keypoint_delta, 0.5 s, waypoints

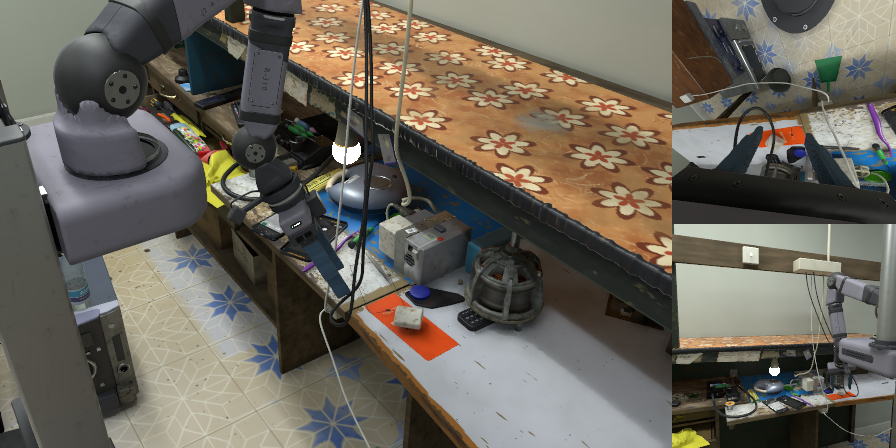R 3 688 913, 48 88 -6, -11 13 99, 77. Camera 787, 0 54 84, 100 0 0

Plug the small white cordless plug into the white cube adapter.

R585536490489498485557470482
